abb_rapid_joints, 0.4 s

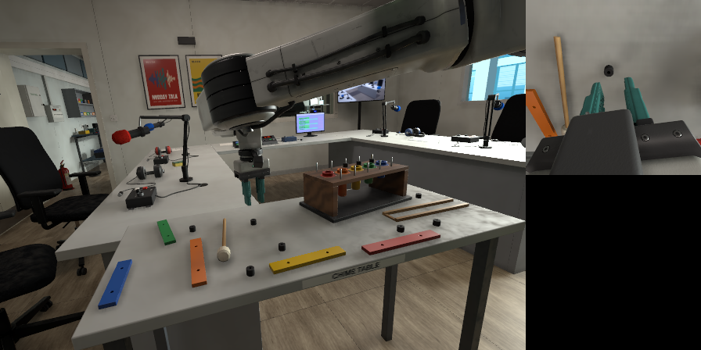R joints -41 79 97 71 -82 -80 -19, 890 16 80, 0 0 -100, -22 -98 0, 32. Torso joints 439. Base. Camera 297 429 340, 77 -59 -25, -62 -78 -6
MoveAbsJ [-40.9,79.1,96.6,71.2,-81.9,-80.3,-19.0], vmax, fine, tool0;
g_MoveTo 31.7;
Set_torso [438.8];
Set_base [0.0,0.0,0.0];

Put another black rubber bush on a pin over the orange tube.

MoveAbsJ [-41.0,76.8,97.3,69.0,-80.1,-78.6,-17.3], vmax, fine, tool0;
Set_base [0.2,0.1,0.0];
